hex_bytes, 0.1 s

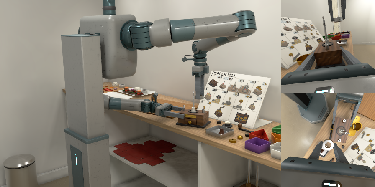R 305 414 1746, 0 100 0, 47 0 88, 47. L 243 549 1862, 87 9 -48, -48 0 -88, 100. Base. Camera 607, -1 22 98, 100 3 0

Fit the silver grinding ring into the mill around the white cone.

83D881797800800800BBA8008008008008008004C2800800800
